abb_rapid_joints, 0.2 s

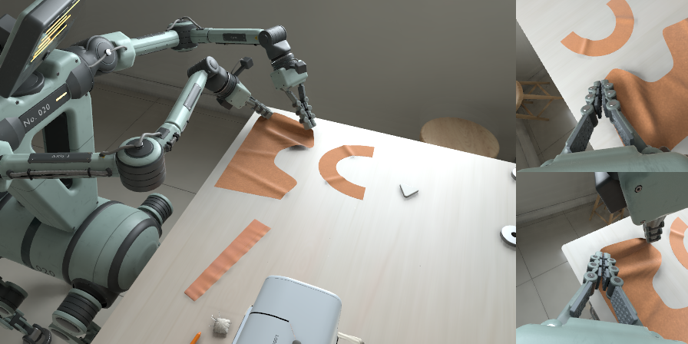R joints 86 -23 -88 77 -132 66 59, 466 407 40, 47 53 -71, 75 -66 0, 1. L joints 26 74 -13 103 -95 69 -10, 592 406 41, 55 -28 -79, -45 -89 0, 1. Torso joints 224. Camera 833 -577 768, -27 69 -67, 93 37 1
T_ROB_R: MoveAbsJ [86.0,-22.9,-88.4,77.4,-131.6,65.7,58.9], vmax, fine, tool0;
T_ROB_R: g_MoveTo 1.3;
T_ROB_L: MoveAbsJ [25.6,74.4,-12.8,103.5,-94.7,68.6,-9.9], vmax, fine, tool0;
T_ROB_L: g_MoveTo 1.0;
Set_torso [223.6];

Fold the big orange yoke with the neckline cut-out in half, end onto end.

T_ROB_R: g_MoveTo 0.0;
T_ROB_L: g_MoveTo 0.0;
